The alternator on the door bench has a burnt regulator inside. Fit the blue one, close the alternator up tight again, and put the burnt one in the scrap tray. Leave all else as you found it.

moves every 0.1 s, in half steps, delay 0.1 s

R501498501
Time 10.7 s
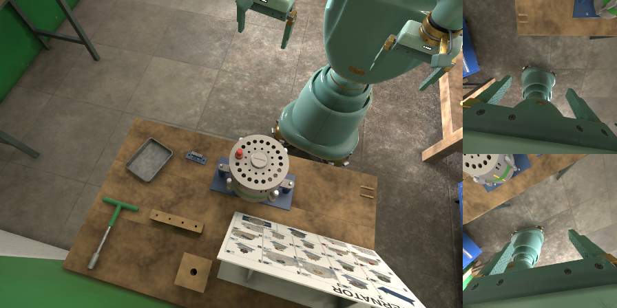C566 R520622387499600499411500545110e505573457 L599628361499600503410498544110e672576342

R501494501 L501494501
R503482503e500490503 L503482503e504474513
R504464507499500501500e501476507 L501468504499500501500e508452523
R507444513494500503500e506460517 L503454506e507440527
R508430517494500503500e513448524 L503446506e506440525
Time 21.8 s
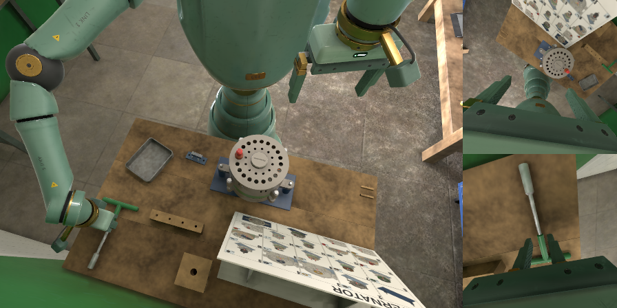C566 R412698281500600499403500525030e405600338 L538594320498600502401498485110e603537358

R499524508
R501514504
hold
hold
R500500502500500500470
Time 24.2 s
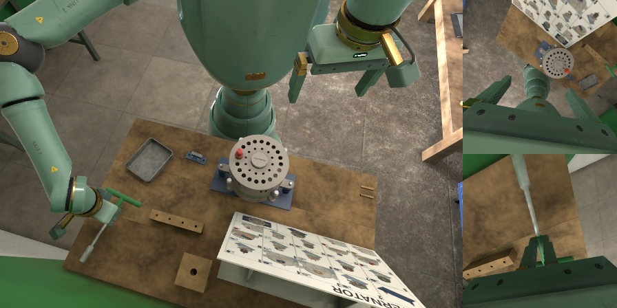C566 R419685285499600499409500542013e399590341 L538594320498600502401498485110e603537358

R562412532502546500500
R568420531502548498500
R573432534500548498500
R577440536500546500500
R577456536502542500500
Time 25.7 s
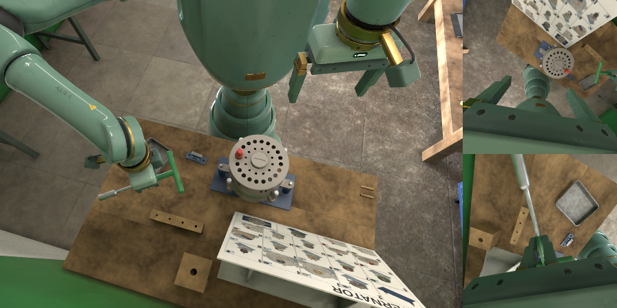C566 R453657301499600500461500592013e397580343 L538594320498600502401498485110e603537358

B503516477
B505526460
B507536446
B509543435
B511546430
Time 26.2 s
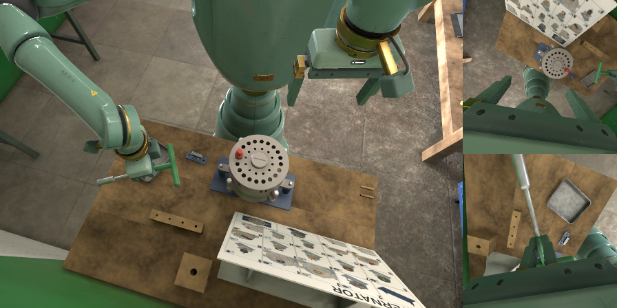C566 R450657309499600500474500596013e400580355 L538594316498600503400498498110e607537348

B511546429
B510544433
B508539441
B506530455
B503520471
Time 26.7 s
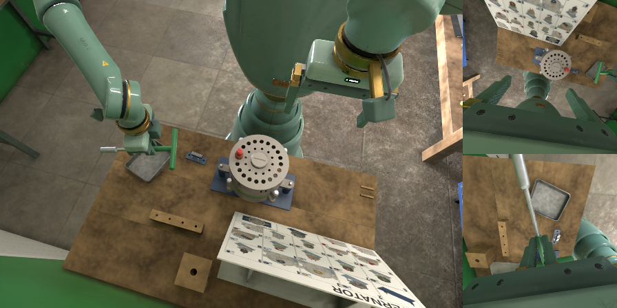C566 R449657323499600500497500600013e411580380 L536594310498600503402498521110e610537324

B501509487
hold
hold
hold
hold
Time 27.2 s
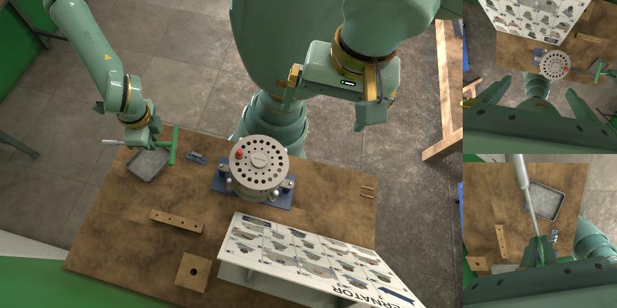C566 R449657325499600500500500600013e414580385 L535594309499600503403498525110e610537319

R503486501501500497500 L484498505500500500460
R505474504500502493500 L463494512500500500460
R514464503496508479500 L442494520500500500460
R525462503492514465500 L429494526500500500460
R535458504491516456500 L421496529
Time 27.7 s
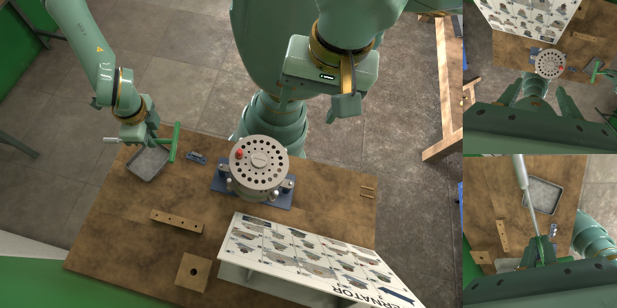C566 R451652325509600498504502600013e413579388 L527593312499600503403498525053e603536320

R538458504492516453500 L421494529
R543454501491512452500 L427494527
R547452499492508453500 L437496523e442520501
R550448497492506453500 L456498516e461524494
R552444496492506450500 L473498510e475518494
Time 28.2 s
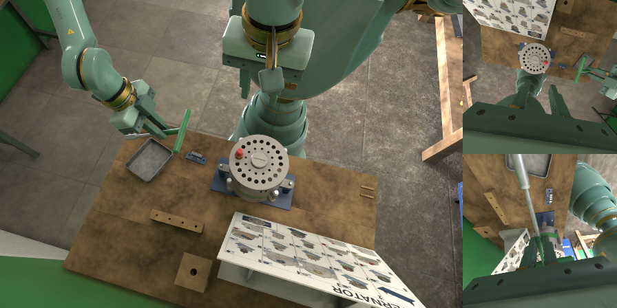C566 R461641326548587488516504599013e410583399 L508592318499600503403498525037e584537323

R556444495492506450500 L489498505
R561444495492506453500
R568446492492506453500
R573448489491506452500
R581452486491504452500
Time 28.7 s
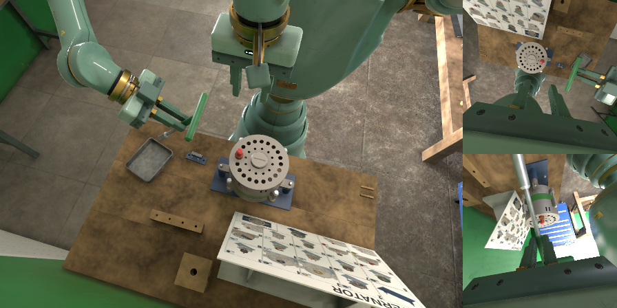C566 R476627324578559480523503597013e410586403 L505592319499600503403498524037e581539322

R587452488489502453500
R593454486489500453500
R594458483489500453500e511536458 L501498502
R592462484490500454500e513542456
R582466488491502460500
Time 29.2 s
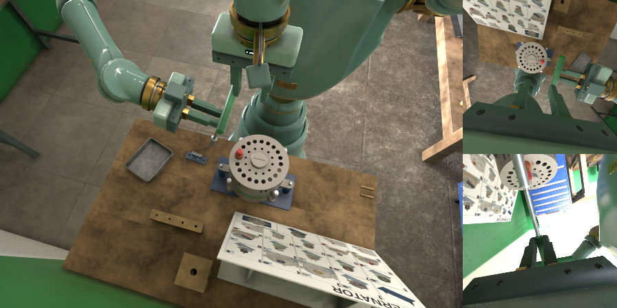C566 R498616320595521476525501597013e411593397 L505592319499600503403498524037e581539322

R561474492493502471500
R538482497494502480500
R519490500
R507496500500500496500
hold
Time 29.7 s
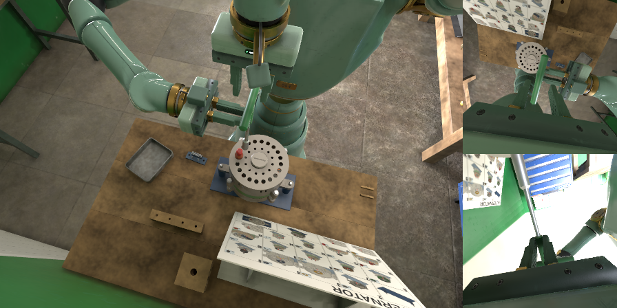C566 R509611318596501474526501597013e414602390 L505592319499600503403498524037e581539322

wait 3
R501498502
L501498502
hold
R501498502
hold
hold
L503510501500500500493
L506524501
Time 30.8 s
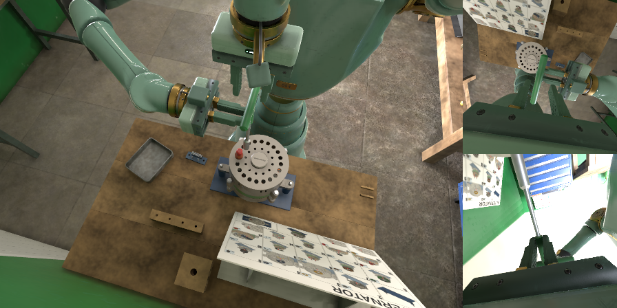C566 R509611318597501474526500597013e415602390 L505592319499600503403498524037e581539322

L506536501
L506542501
L503542501
L501536502
L501524502
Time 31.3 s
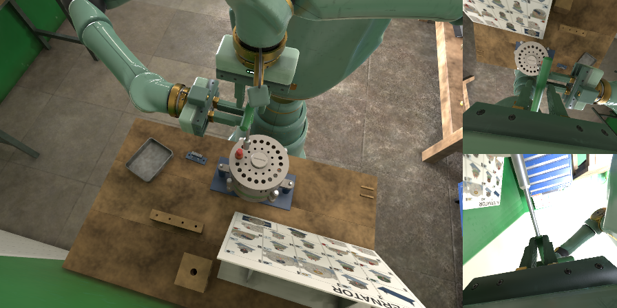C566 R509611318597501474526500597013e415602390 L506602319499600503403498525030e582543319

L503514501
hold
hold
hold
L499498503500500500470
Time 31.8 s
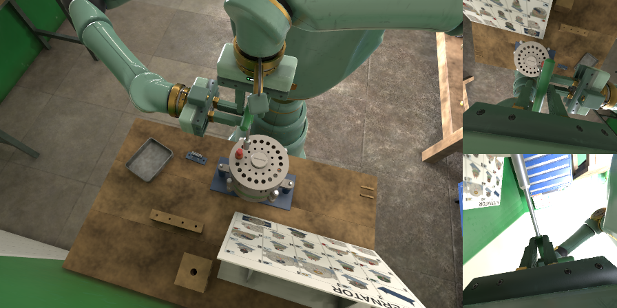C566 R509611318597501474526500597013e415602390 L507604319499600503403498525030e582545318

hold
hold
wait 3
R501498502498500501527
hold
hold
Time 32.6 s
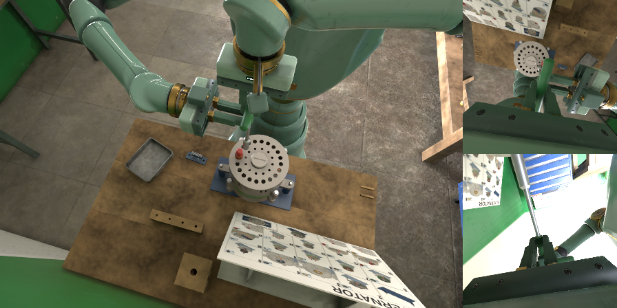C566 R509611318597501474526501597022e415602390 L506604319499600503403498525014e582545318

hold
R500504500503500505500 L507498500500512500500
R502508499504500514500 L521498499500534500500
R503516501506500525500 L536498496501562502500
R503524501510500534500 L548498493500586500500
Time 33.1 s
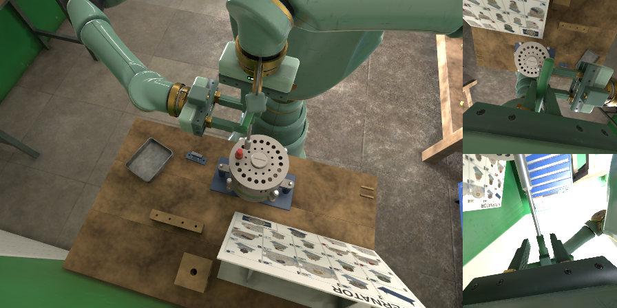C566 R509612318596506474526501597040e414600389 L508604320499600504406498535014e584546317

R501528502512500542500 L557498492500600500500
R498530501512500545500 L558498491500606500500
R498530501512500545500e510416470 L557498492500606500500
R497530499512500545500e520410461 L557498492499606498500
R497530499512500545500 L557496492499606498500
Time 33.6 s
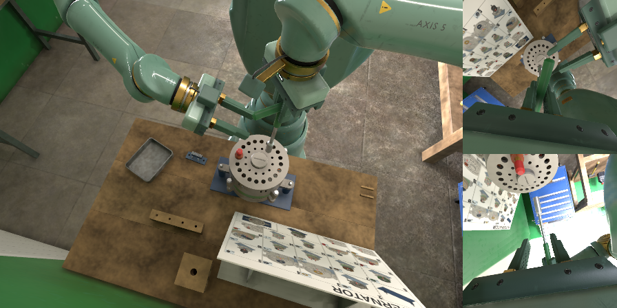C566 R510619318588540476526501597040e415583384 L524604320501600503467497594014e597556309

R496532500512500545500 L558498491499606498500e545554481
R496530500512500545486 L558498491500606500500
R496530500512500545500 L561498495500606500500
R494532502512498545500 L562498496499606498500e548528498
R494532502512498545500e563436453 L560498498499604498500e553510502
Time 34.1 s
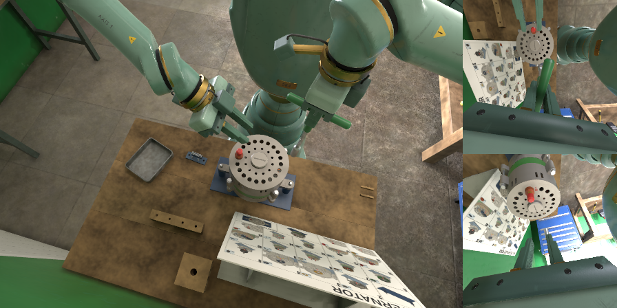C566 R509627318566573482525501597026e424561373 L542604317502600500558498581014e610569305

R492532503512500545500e563454453 L557498497499606498500e556502507
R492534503512500545500e563466453 L556496495500606500500e560496512
R492534503512500545500e566474451 L558496494500606500500e559494515
R492536503512500545500e569482449 L558498494499608498500e558498517
R492534503511498543500 L558500494499608498500e559496519
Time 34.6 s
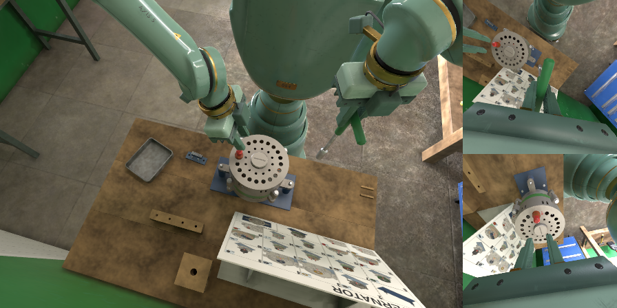C566 R508636318532594492524500597026e440549361 L559604313501600497600499500014e625571307

R492532503510498539500 L558500494500606500500e559500522
R494526502509500532500 L555498494500606500500e557500523
R497516502505500523500 L555494494500606500500e551498524
R499508503501500513500 L553496497499602498500e551502524
L550496497499596498500e549498526
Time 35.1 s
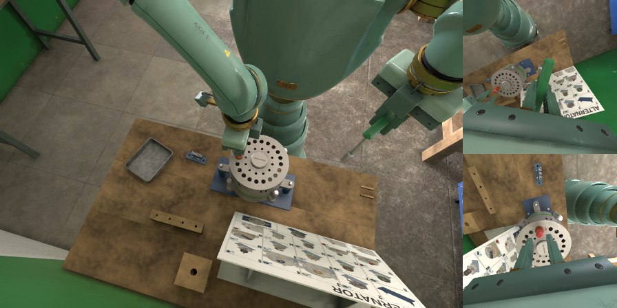C566 R507644318501600500524500597026e457546351 L572604308498600497557498418014e639571313

R499500503 L541498498500578500500e537500521
L528496496500554500500e526496519
L516500499500530500500e512494511
L507498500500514500500e506496506
L501498502
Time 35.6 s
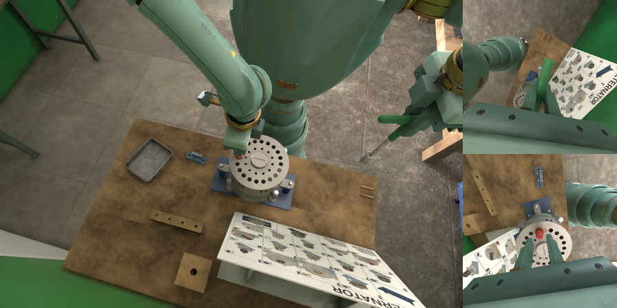C566 R507644318499600500524500597026e459545351 L579604307497600498500498400014e648571318

hold
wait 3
R498500501 L498498501
hold
hold
hold
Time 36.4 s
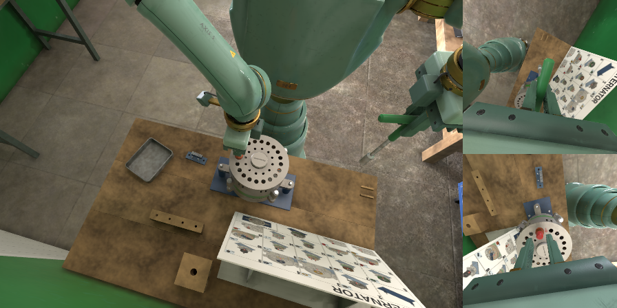C566 R506645318499600500524500597026e459546351 L579604307497600498498498400014e648571318

R500512500
R502522499e494526487
R502528499e489534486
R499526498500500500500e493528488
R498520501
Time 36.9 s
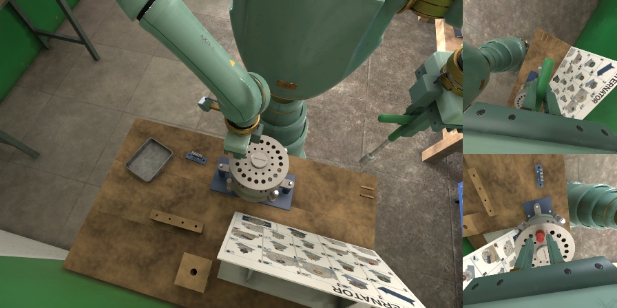C566 R506649318499600500524500597026e458550349 L579604307497600498498498400014e648571318

R501512502
hold
hold
R498500501
R498500501500500500482
hold
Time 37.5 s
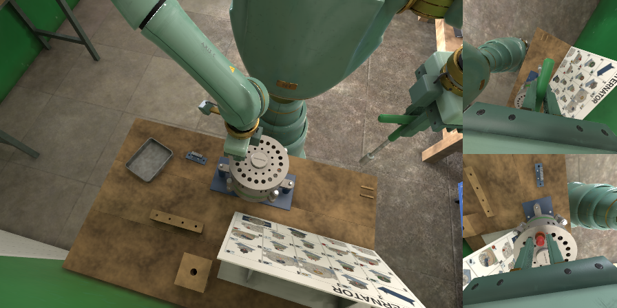C566 R506652318499600500524500597026e458552348 L579604307497600498498498400014e648571318

hold
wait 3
R500492500
R500484500
R498470504
R490468511500504500500
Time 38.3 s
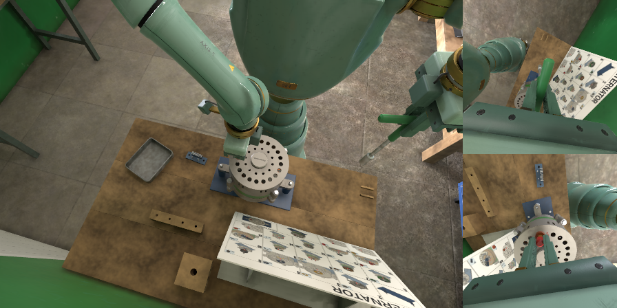C566 R506650318499600500524500597015e457551348 L579604306497600498498498400014e648571318

R466486529500514500500e452502526
R442512546502526499500e416536532
R433542552502534499500e408564530
R438562548500536500500e416584527
R442574544501536502500e426590528
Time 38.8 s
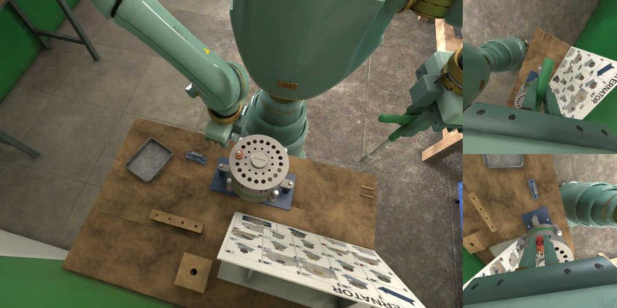C566 R496650325500600501539499592015e443556355 L579603307496600498498498400014e649571318

R442576544501536502500e432588538
R441578545500536500500e437590547
R440576543498534501500e443584555
R441576545498534501500e450580560
R441574545498536501500e458568564
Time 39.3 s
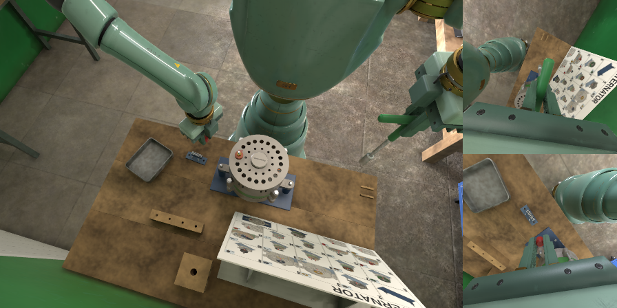C566 R480671336500600501566499575015e425579366 L579604307497600498498498400014e648571318

R442576546500536500500e468558561
R441576545500534500500e474550559
R447576540500530500500
R453576534500526500500
R472562520498516501500 L500498500
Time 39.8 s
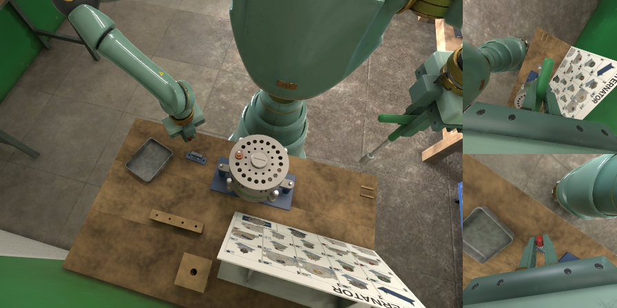C566 R465691347500600501586499551015e416594381 L579604307497600498498498400014e648571318

R492546510
R499528503
R501514502500500500500
R500506500
hold
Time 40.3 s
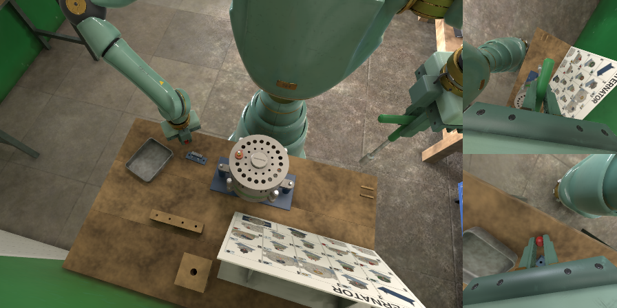C566 R461702350500600501589500545015e417601383 L579604306497600498498498400014e648571318

hold
R501498502
R501498502500500500515
R500498500500500500511
hold
